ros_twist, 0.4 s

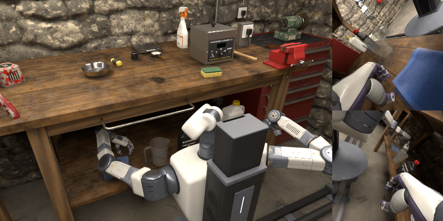R 198 -394 621, 0 -2 -100, 50 87 -1, 30, tips 15 24 125, 21 70 126, 4 69 125, -13 70 121, -28 72 109. L 641 208 469, 5 -13 -99, 44 89 -9, 41, tips 15 -18 124, 21 -75 125, 4 -75 125, -13 -75 122, -27 -77 109. Base. Camera -574 456 1477, 79 -35 -50, -41 -91 -2

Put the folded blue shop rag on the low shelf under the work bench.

right_twist: {linear: {x: 0.000, y: 0.000, z: 0.000}, angular: {x: 0.00, y: 0.00, z: 0.00}}
right_gripper: {position: 0.030}
right_thumb: {thumb_x: 0.000, thumb_y: 0.000, thumb_z: 0.000}
right_index: {index_x: 0.000, index_y: 0.000, index_z: 0.000}
right_middle: {middle_x: 0.000, middle_y: 0.000, middle_z: 0.000}
right_ring: {ring_x: 0.000, ring_y: 0.000, ring_z: 0.000}
right_little: {little_x: 0.000, little_y: 0.000, little_z: 0.000}
left_twist: {linear: {x: -0.005, y: 0.010, z: -0.054}, angular: {x: -0.15, y: 0.07, z: 0.00}}
left_gripper: {position: 0.033}
left_thumb: {thumb_x: 0.000, thumb_y: -0.014, thumb_z: 0.000}
left_index: {index_x: 0.000, index_y: 0.009, index_z: 0.000}
left_middle: {middle_x: 0.000, middle_y: 0.011, middle_z: 0.000}
left_ring: {ring_x: 0.000, ring_y: 0.011, ring_z: 0.000}
left_little: {little_x: 0.000, little_y: 0.011, little_z: 0.000}
cmd_vel: {linear: {x: 0.000, y: 0.000}, angular: {z: 0.000}}
